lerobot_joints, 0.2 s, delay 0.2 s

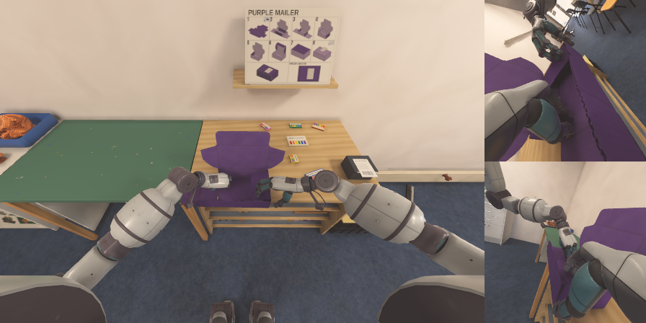R joints 22 55 -44 113 98 -39 -44, 451 -113 874, -7 42 -91, 41 84 35, 75, tips 22 12 154, 30 107 155, 6 109 155. L joints 15 36 -31 111 51 -50 -56, 556 101 826, 46 -3 -89, -16 98 -11, 0, tips 23 -47 152, 31 -64 153, 7 -63 154. Torso joints 568. Base. Head 0 50. Camera 102 1 1544, 64 0 -77, 0 -100 0
{"right_j1.pos": 22.1, "right_j2.pos": 55.4, "right_j3.pos": -44.0, "right_j4.pos": 113.1, "right_j5.pos": 97.7, "right_j6.pos": -39.4, "right_j7.pos": -43.8, "right_grip.pos": 63, "right_thumb_x.pos": 21.5, "right_thumb_y.pos": 12.0, "right_thumb_z.pos": 153.5, "right_index_x.pos": 29.8, "right_index_y.pos": 107.0, "right_index_z.pos": 154.9, "right_middle_x.pos": 6.4, "right_middle_y.pos": 108.6, "right_middle_z.pos": 154.7, "left_j1.pos": 15.3, "left_j2.pos": 35.7, "left_j3.pos": -30.9, "left_j4.pos": 111.3, "left_j5.pos": 51.0, "left_j6.pos": -49.7, "left_j7.pos": -56.1, "left_grip.pos": 0, "left_thumb_x.pos": 23.3, "left_thumb_y.pos": -47.1, "left_thumb_z.pos": 152.2, "left_index_x.pos": 31.0, "left_index_y.pos": -64.5, "left_index_z.pos": 153.1, "left_middle_x.pos": 7.0, "left_middle_y.pos": -63.2, "left_middle_z.pos": 153.7, "t1.pos": 568.1, "forward.pos": 0.0, "left.pos": 0.0, "turn_left.pos": 0.0, "pan.pos": 0.0, "tilt.pos": 50.1}

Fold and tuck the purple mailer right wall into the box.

{"right_j1.pos": 25.9, "right_j2.pos": 52.2, "right_j3.pos": -43.9, "right_j4.pos": 109.1, "right_j5.pos": 101.2, "right_j6.pos": -48.2, "right_j7.pos": -58.8, "right_grip.pos": 62, "right_thumb_x.pos": 21.4, "right_thumb_y.pos": 13.2, "right_thumb_z.pos": 153.7, "right_index_x.pos": 29.8, "right_index_y.pos": 106.6, "right_index_z.pos": 155.0, "right_middle_x.pos": 5.9, "right_middle_y.pos": 107.4, "right_middle_z.pos": 154.7, "left_j1.pos": 15.4, "left_j2.pos": 35.3, "left_j3.pos": -31.4, "left_j4.pos": 110.4, "left_j5.pos": 51.0, "left_j6.pos": -49.5, "left_j7.pos": -56.7, "left_grip.pos": 0, "left_thumb_x.pos": 25.5, "left_thumb_y.pos": -76.4, "left_thumb_z.pos": 139.5, "left_index_x.pos": 29.1, "left_index_y.pos": -47.7, "left_index_z.pos": 145.3, "left_middle_x.pos": 7.1, "left_middle_y.pos": -54.8, "left_middle_z.pos": 149.2, "t1.pos": 566.6, "forward.pos": 0.1, "left.pos": 0.1, "turn_left.pos": 0.0, "pan.pos": 0.0, "tilt.pos": 50.1}
